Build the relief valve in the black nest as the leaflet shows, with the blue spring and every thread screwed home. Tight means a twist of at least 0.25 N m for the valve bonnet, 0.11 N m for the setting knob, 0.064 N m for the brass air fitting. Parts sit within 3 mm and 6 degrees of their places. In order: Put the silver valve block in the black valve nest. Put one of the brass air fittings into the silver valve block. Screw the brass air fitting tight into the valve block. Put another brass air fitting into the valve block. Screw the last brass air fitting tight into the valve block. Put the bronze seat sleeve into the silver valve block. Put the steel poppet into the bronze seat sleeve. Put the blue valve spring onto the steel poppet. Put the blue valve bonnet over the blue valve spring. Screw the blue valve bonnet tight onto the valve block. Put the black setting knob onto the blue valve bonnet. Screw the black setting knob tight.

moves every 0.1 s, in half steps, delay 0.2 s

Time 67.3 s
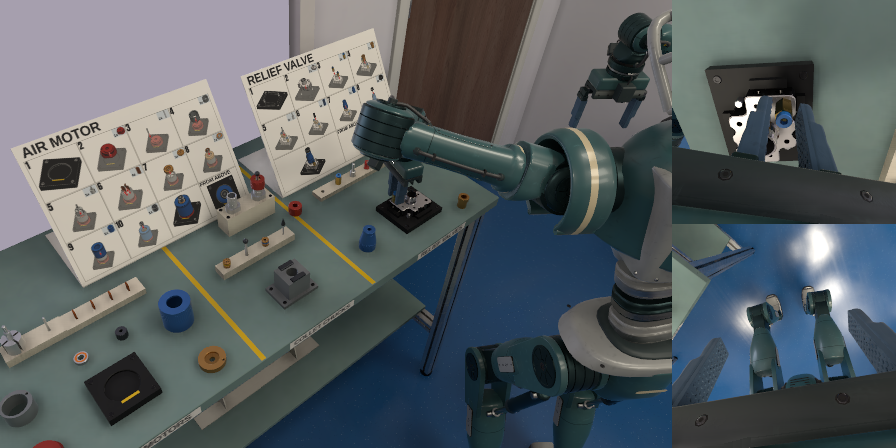C544 R655673513500600500599500511110e728636520 L547721498500600501456499590023e525629436

L500470500
L500464502500498500504
L495470505500486500500
L488480507500472500500
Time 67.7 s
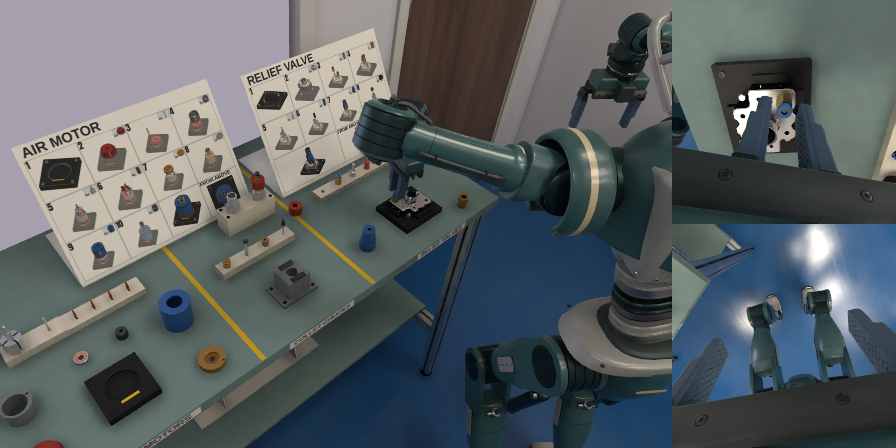C544 R655673513500600500599500511110e728636520 L547716498500600502456498590023e525628434

L486486509498464500500
L485486511500462500500
L485492511500462500500e504486507
L483496510500462500500
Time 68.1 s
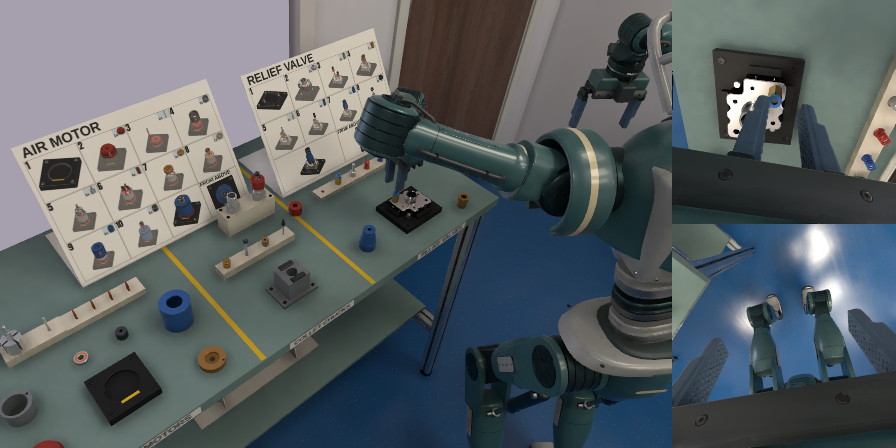C544 R655673513500600500599500511110e728636520 L544711500499600501436499576027e526626433

L481500512500462500500
L481500512500464500500
L481500512500464502500
L481502512500462502500
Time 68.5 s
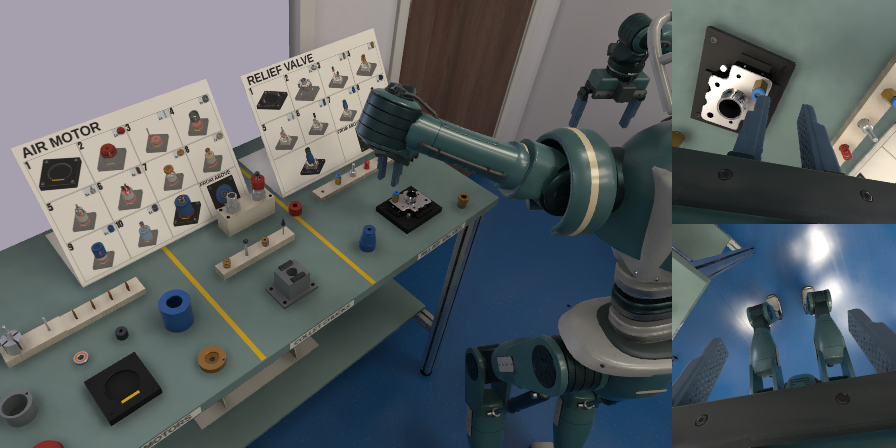C544 R655673513500600500599500511110e728636520 L540711502499600501417499556027e527624435

L481502512500462500500
L481502512500464500500
L481502512500464500500
L481502512500464500500
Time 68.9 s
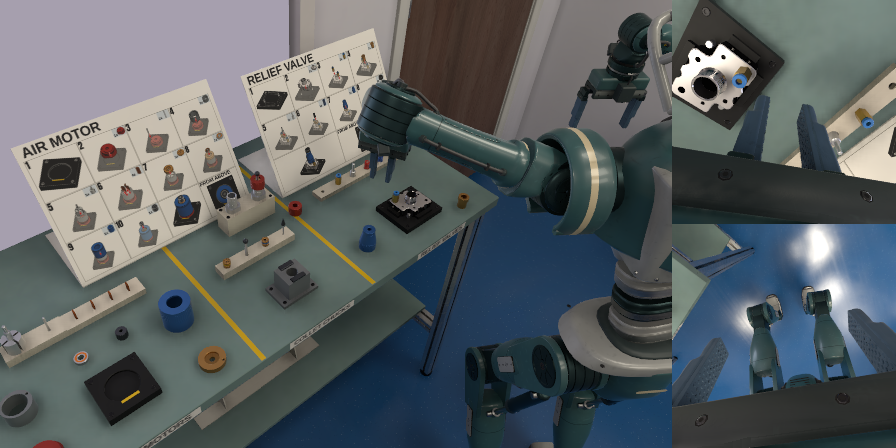C544 R655673513500600500599500511110e728636520 L536711505499600500405499530027e527623438

L481502512500464500500
L481502512500462500500
L481502512500462500500
L481502512500464500504
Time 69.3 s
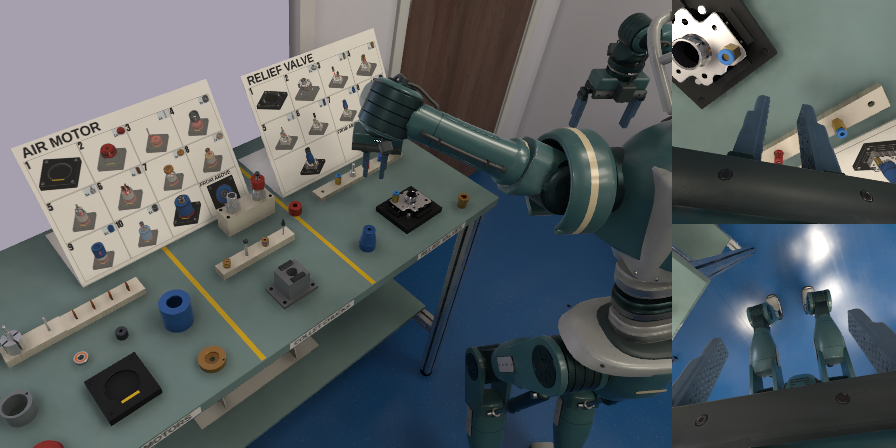C544 R655673513500600500599500511110e728636520 L532712507499600499400499503027e528622441

L481502512500464500500
L481500512500464500500
L481500510500462502500
L481502510500462502500
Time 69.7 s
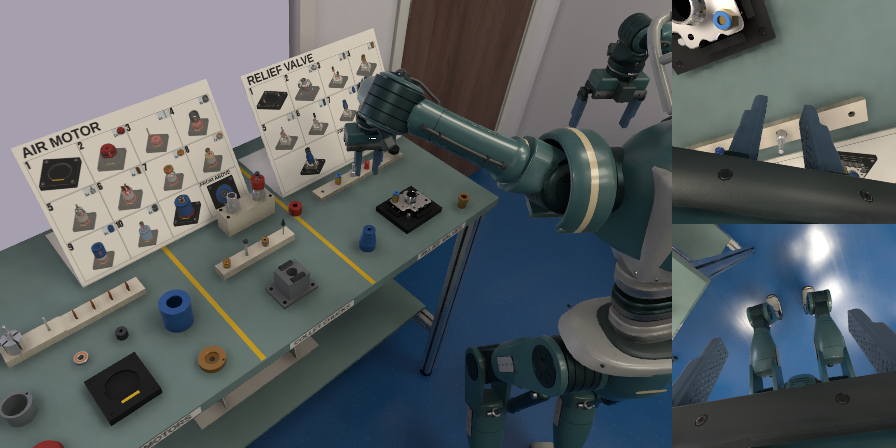C544 R655673513500600500599500511110e728636520 L528712510499600499403499476031e529621444

L481502512500464500500
L481502512502464500500
L481502512500464500503
L481502512500464500500
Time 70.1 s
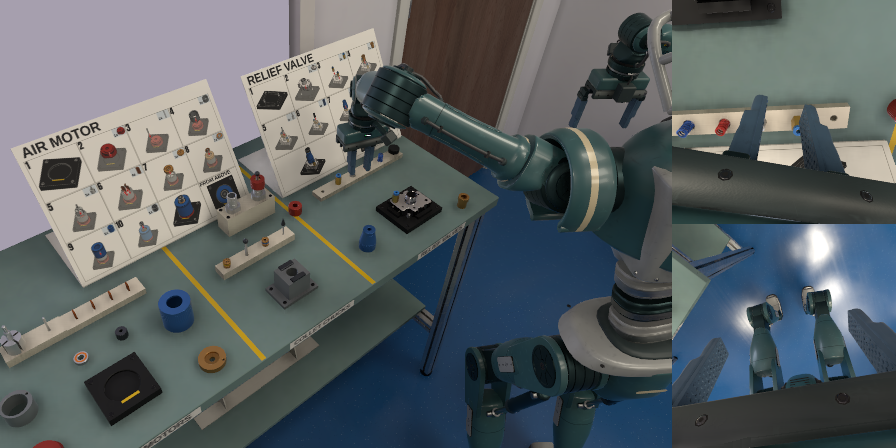C544 R655673513500600500599500511110e728636520 L523712513499600499413498450031e530621447

L481502512500464500495
L481502512500462500500
L481500512500462500500
L481502512500464502500
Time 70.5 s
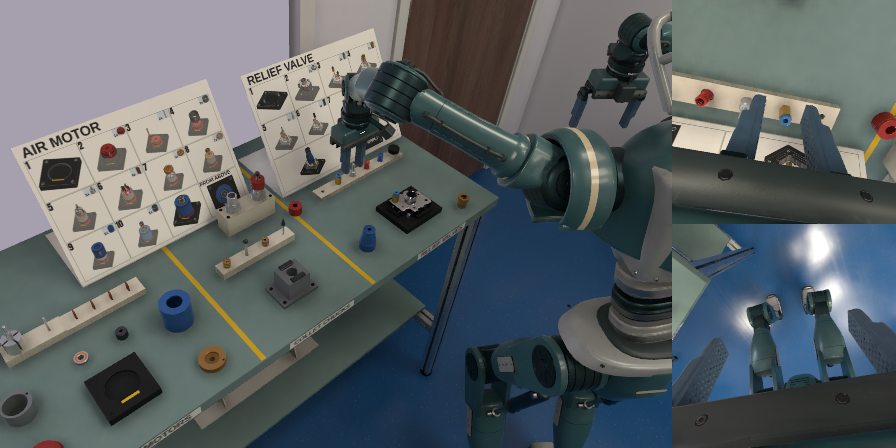C544 R655673513500600500599500511110e728636520 L519713515500600498430499428029e531620450

L483506512500464500500
L483512510500464500500
L483522510500466500500
L485530511500470500504
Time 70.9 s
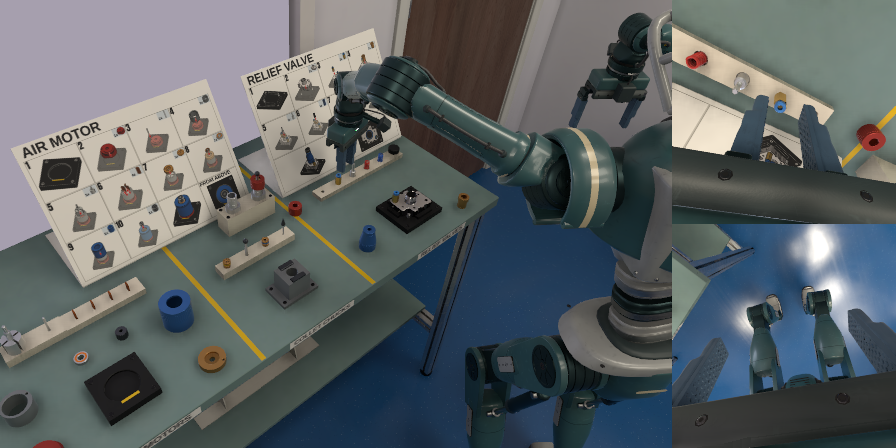C544 R655673513500600500599500511110e728636520 L515714518500600498453498412029e532621455

L488526507500478500500
L491518504501484502500
L497508503502492500497
L500502502500498500500
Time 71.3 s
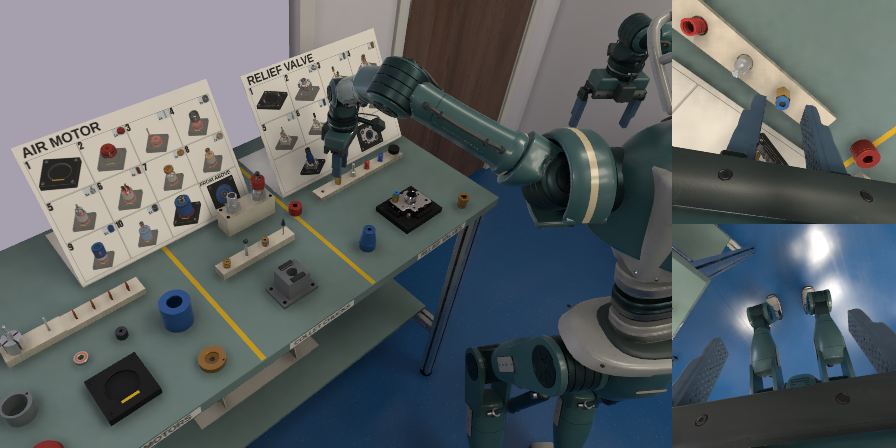C544 R655673513500600500599500511110e728636520 L513719519500600498468498405033e532623458

L500500500
L500500500
hold
hold
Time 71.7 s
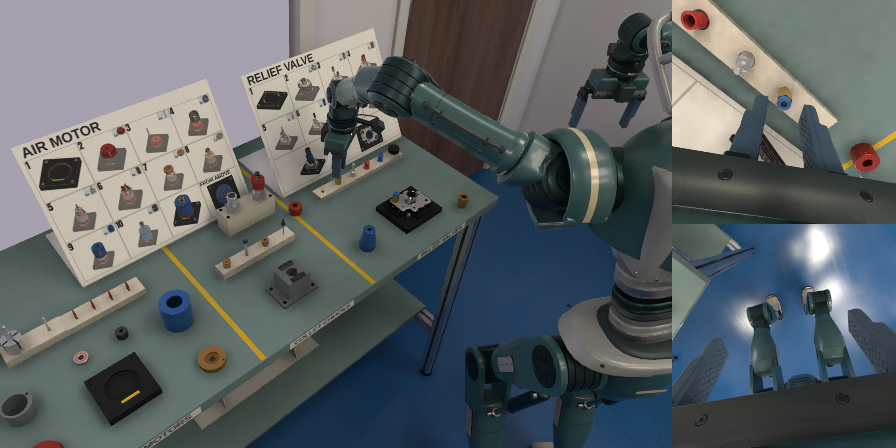C544 R655673513500600500599500511110e728636520 L512720519500600498470498405030e532624459

hold
L502508499500500500496
L502516499500500500494
L502522499
L500524500
L500520500
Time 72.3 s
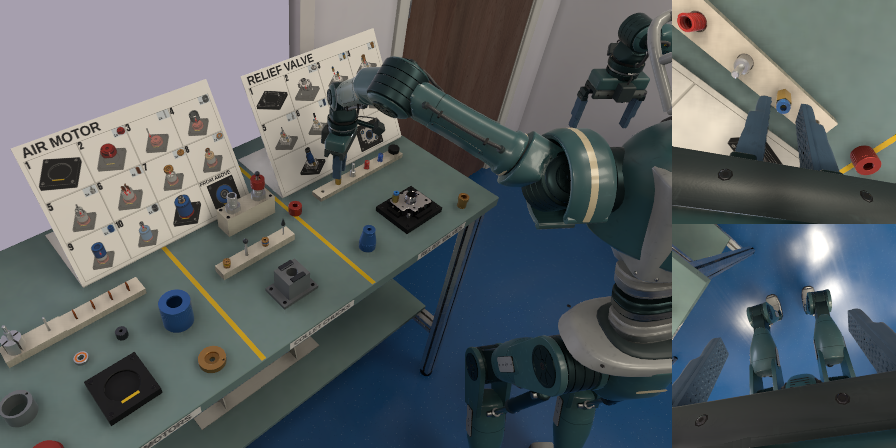C544 R655673513500600500599500511110e728636520 L513722519500600498470498405024e532625460

L500516500
L500510500
L500506500
hold
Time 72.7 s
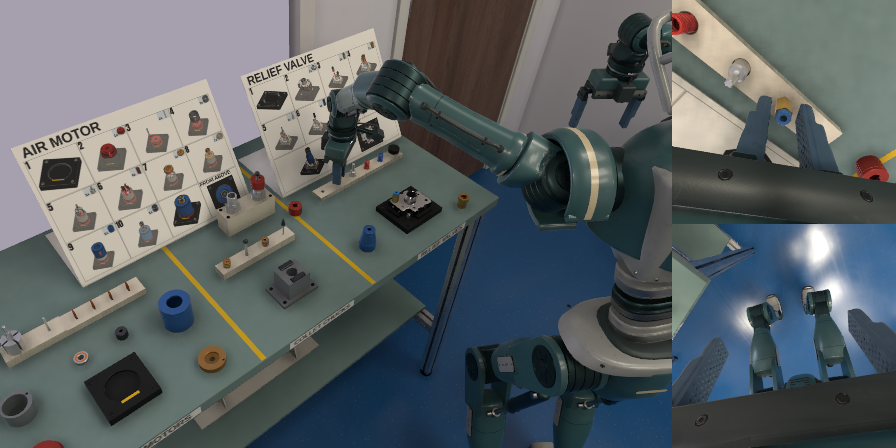C544 R655673513500600500599500511110e728636520 L513726519500600498470498405024e532627461

hold
hold
L500500500500500500494
hold
L500500500500500500494
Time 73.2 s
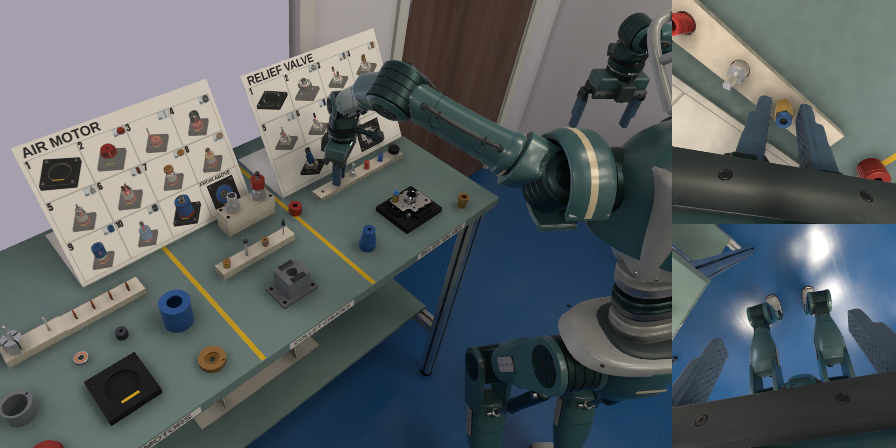C544 R655673513500600500599500511110e728636520 L513726519500600498470498405024e532627461

hold
L500500500500500500495
hold
L500500500500500500495
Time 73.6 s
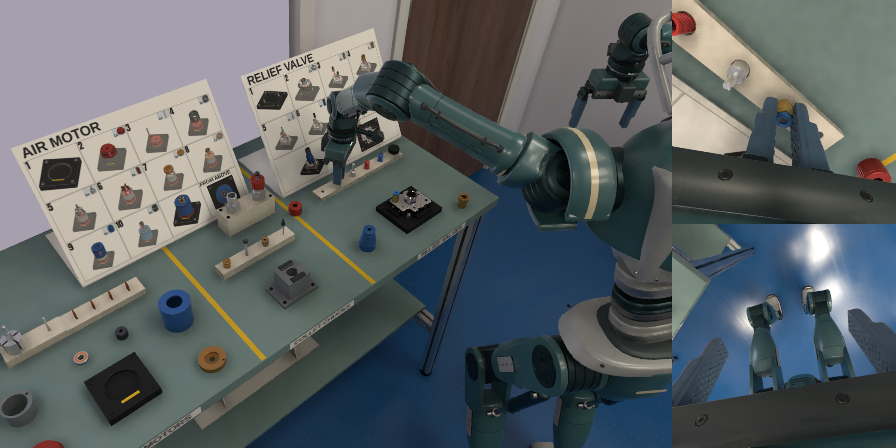C544 R655673513500600500599500511110e728636520 L513726519500600498470498405014e532627461

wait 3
L500494500
L500488500
L500480500
L500474498
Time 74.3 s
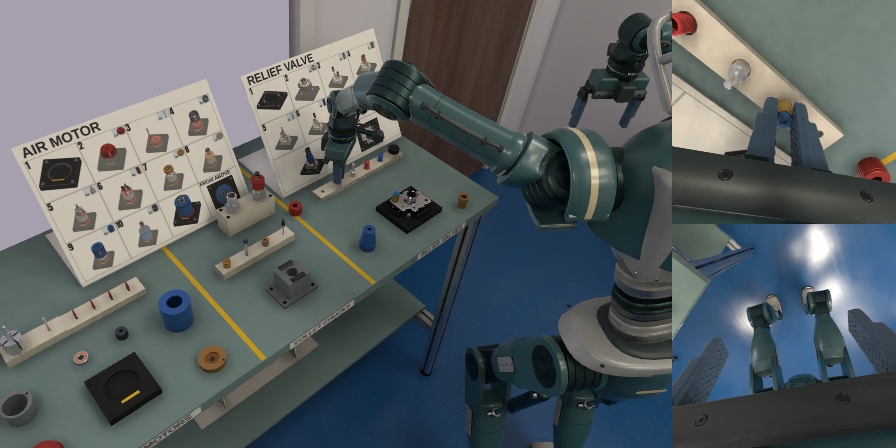C544 R655673513500600500599500511110e728636520 L513725519500600498470498405013e532626461

L502466499500498500500
L509460498500494500500
L515456496498486500500
L524456493500482500500e505472481
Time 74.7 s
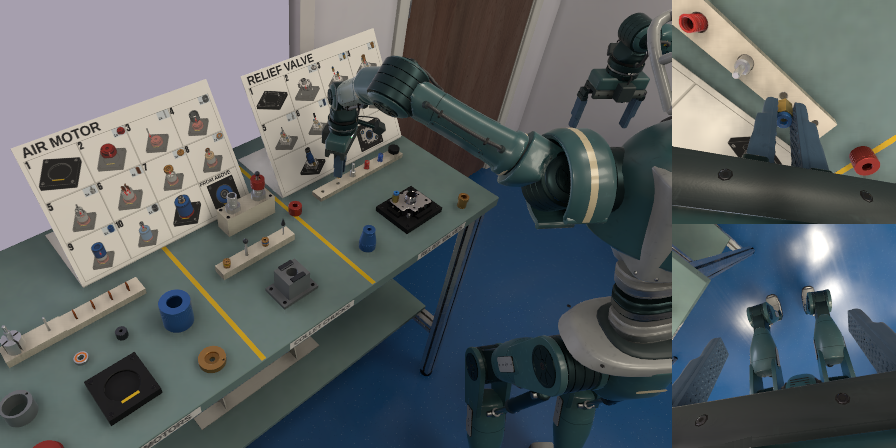C544 R655673513500600500599500511110e728636520 L514718519500600498472498404013e533622458

L531464491500480500500
L538476489500480500500
L545488486498480500500
L551496485498480500500
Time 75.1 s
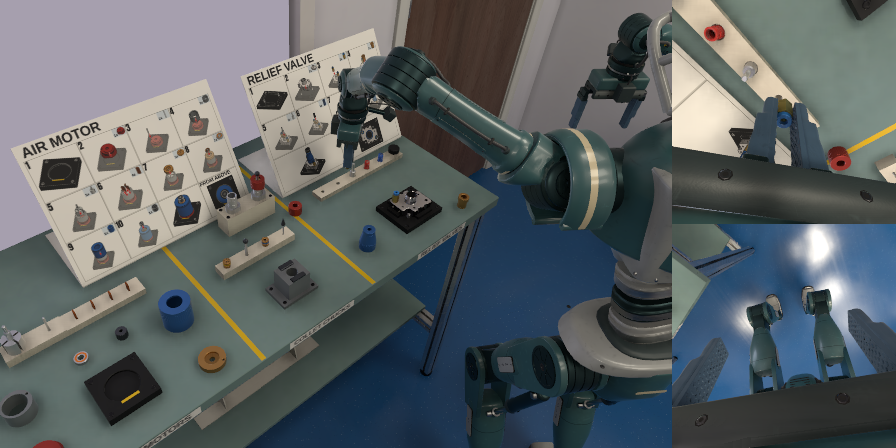C544 R655673513500600500599500511110e728637520 L520710517500600499486499401013e534616454

L553498486500480500500
L553498486500480500500
L553498486500480498500
L552498488500480498500
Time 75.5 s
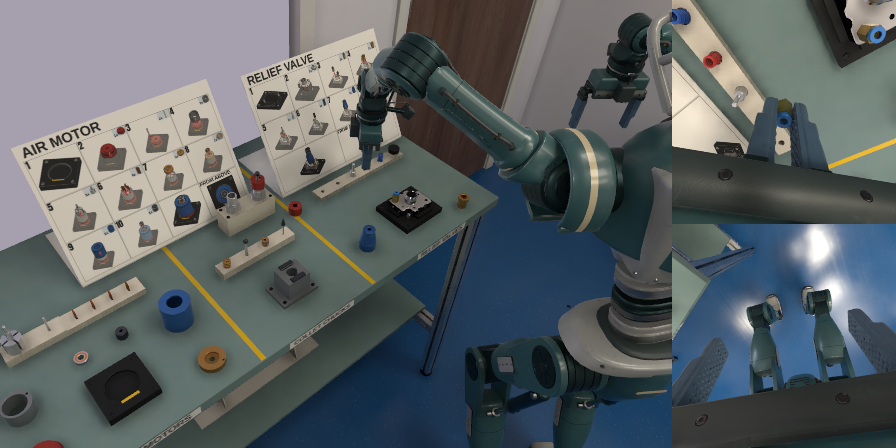C544 R655673513500600500599500511110e728637520 L531710514500600498501498400013e537609454

L552498488500480500500
L553498486498480500500e510484500
L553498484498480500500e501492494
L553498484500480500500e500496492
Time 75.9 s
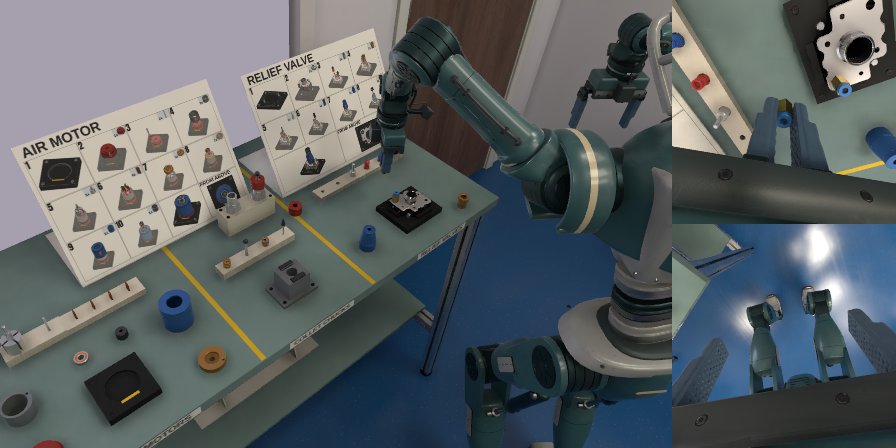C544 R655673513500600500599500511110e728636520 L542709511501600498516498401013e541604455

L553498486500480500500e501496494
L553500486500482498500e501498496
L553498486500482498500e500496498
L551498485500480500500e500498500
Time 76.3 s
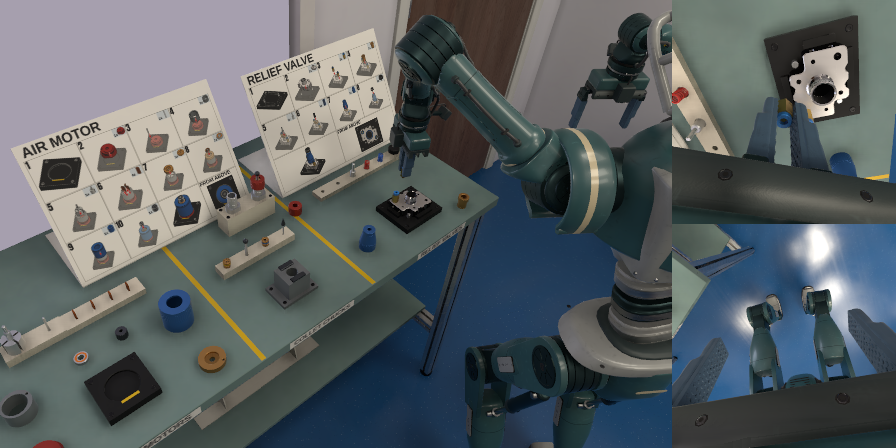C544 R655673513500600500599500511110e728636520 L554709508501600498530498405013e541603453

L545502482500480500500e500502500
L536512478500480500500
L525522475500482500500
L513530472498484500500
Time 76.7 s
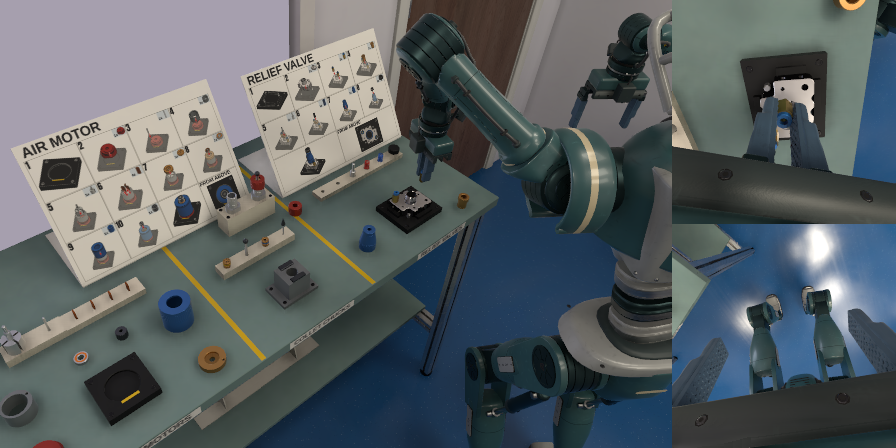C544 R655673513500600500599500511110e728637520 L563710504501600499544498410013e542602454

L505530481e494512509
L502524492
L500514500e491514504
hold
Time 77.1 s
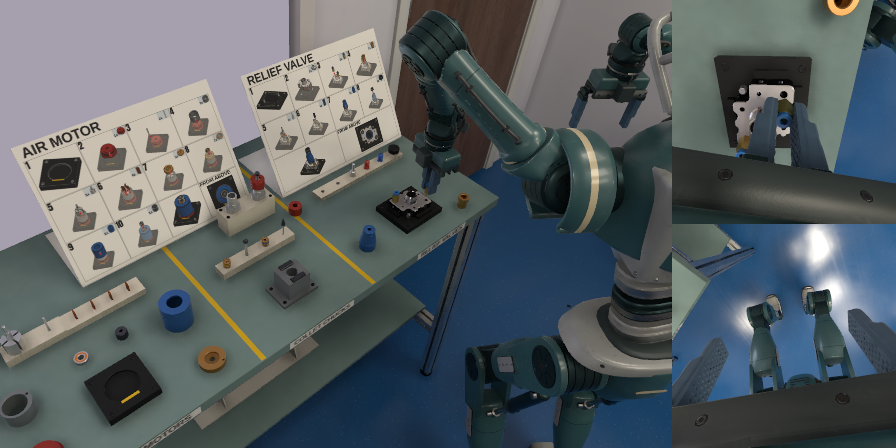C544 R655673513500600500599500511110e728636520 L565716500502600498550497414013e542604457

hold
hold
L502504500
L501508502502498500500
L501510502
